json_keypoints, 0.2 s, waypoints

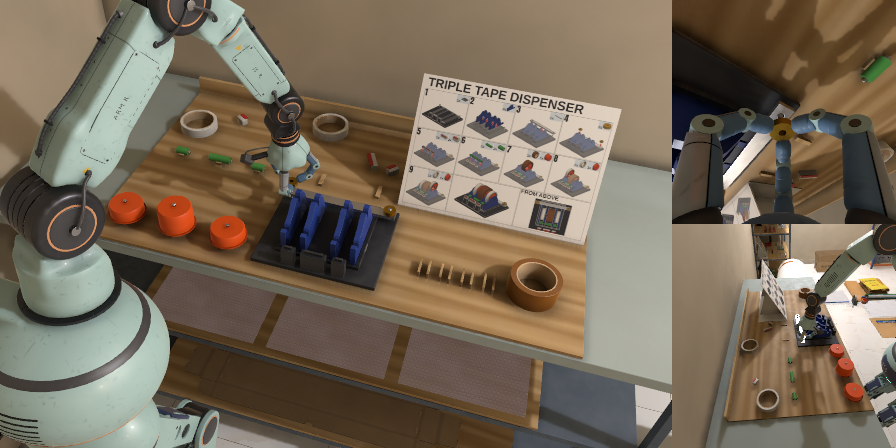R 458 -205 63, 19 -1 -98, 97 12 19, 22, tips 0 -21 132, 16 8 133, -16 8 132. Base. Camera -607 -635 1035, 69 21 -69, 32 -95 3
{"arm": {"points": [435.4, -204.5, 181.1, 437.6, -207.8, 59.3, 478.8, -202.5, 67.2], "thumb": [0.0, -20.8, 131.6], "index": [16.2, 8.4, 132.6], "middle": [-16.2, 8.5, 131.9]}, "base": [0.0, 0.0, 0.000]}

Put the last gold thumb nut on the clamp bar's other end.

{"arm": {"points": [435.9, -205.5, 178.0, 445.4, -207.7, 57.6, 472.2, -204.2, 62.8], "thumb": [0.0, -17.5, 129.7], "index": [13.2, 5.4, 129.7], "middle": [-12.3, 5.1, 129.7]}}
